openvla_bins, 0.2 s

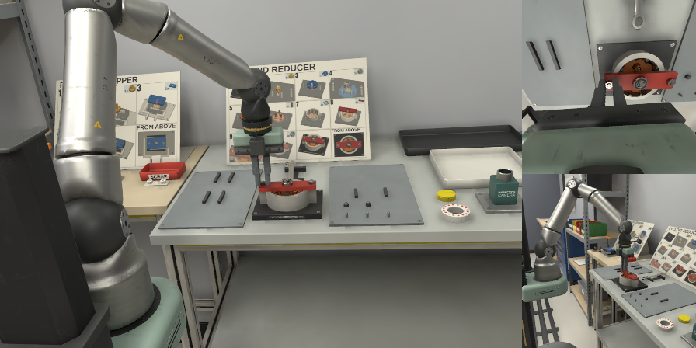R 4 13 1135, 9 92 39, 99 -5 -12, 12. Base. Camera 518, -10 -92 -39

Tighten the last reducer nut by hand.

128 128 128 128 133 129 63 128 128 128
